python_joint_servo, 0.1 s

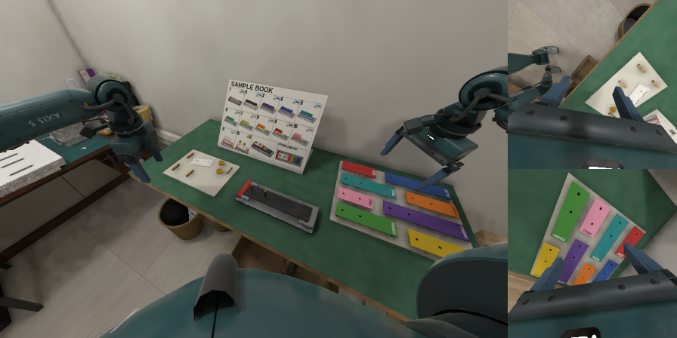R joints -11 87 24 110 -90 96 -80, 376 -457 1063, 14 1 -99, 98 16 14, 110. L joints 94 43 -90 88 -87 92 -53, 515 224 1032, 0 0 -100, 99 -14 0, 80. Torso joints 433. Base. Camera 111 -13 1366, 72 -11 -68, -16 -99 0
right.servo_j([-0.187, 1.517, 0.426, 1.927, -1.572, 1.674, -1.389])
right.gripper.move(0.110)
left.servo_j([1.644, 0.746, -1.579, 1.540, -1.517, 1.608, -0.919])
left.gripper.move(0.080)
torso.move(0.433)
base.move(0.000, 0.000, 0.000)

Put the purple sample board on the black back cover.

right.servo_j([-0.279, 1.372, 0.493, 1.871, -1.725, 1.732, -1.179])
left.servo_j([1.641, 0.746, -1.582, 1.541, -1.519, 1.604, -0.919])
torso.move(0.435)
